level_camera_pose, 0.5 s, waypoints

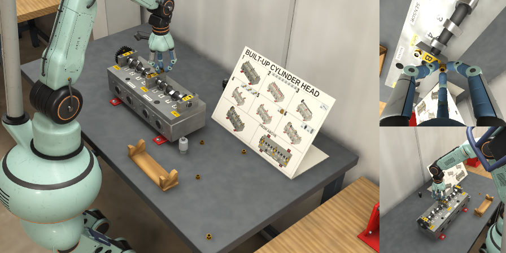R -93 979 1574, 0 100 1, 73 -1 68, 18, tips 0 -17 147, 15 9 146, -14 9 147. Base. Camera 1988, 1 62 78, 100 -1 0
R477745643500600501573499568018t500500500i500500500m500500500 B500500500

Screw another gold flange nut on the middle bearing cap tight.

R477745643500600500471500596017
